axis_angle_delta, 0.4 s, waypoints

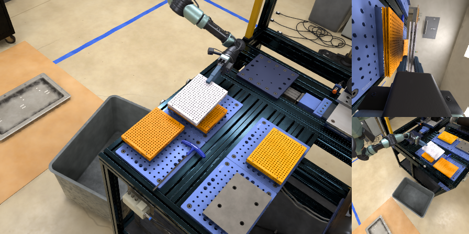R 666 170 1012, 78 -61 -13, 10 -8 99, 18. Camera 1616 -113 1966, -63 11 -77, 8 99 7

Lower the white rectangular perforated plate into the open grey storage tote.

position: -4.1 -13.7 2.2; rotation: 0.69 0.27 -0.67 13.5; gripper: 0.0
